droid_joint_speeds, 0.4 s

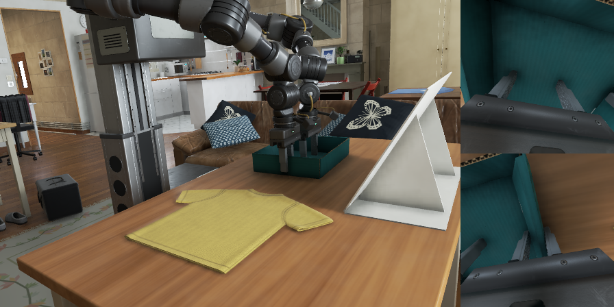R joints 76 -9 -123 67 -56 -1 -6, 485 6 26, 0 0 -100, -8 -100 0, 28. L joints 72 19 -113 80 -59 -12 -34, 499 177 15, 1 0 -100, -9 -100 0, 80. Torso joints 835. Base. Camera 862 -961 338, -49 84 -24, 87 49 -8

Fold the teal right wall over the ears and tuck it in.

[-0.04, 0.00, 0.05, -0.04, -0.04, -0.03, -0.05, 0.76, 0.00, 0.00, 0.00, 0.00, 0.00, 0.00, 0.00, 0.27, 0.001, 0.000, 0.000, 0.000]
